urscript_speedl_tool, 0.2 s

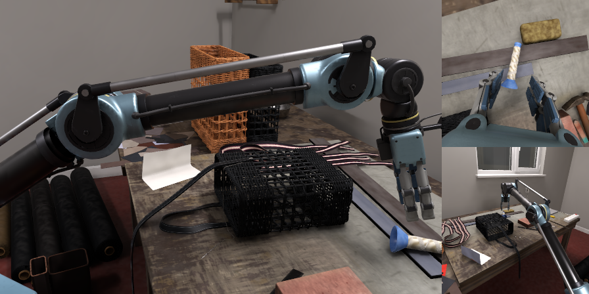R 390 371 670, 31 95 -8, -25 0 -97, 60. Camera 496, 0 36 93, 100 -1 0

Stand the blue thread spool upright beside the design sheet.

speedl(in_tool([0.017, -0.014, 0.138, 0.00, 0.00, 0.00]), a=5)
rq_move(126)
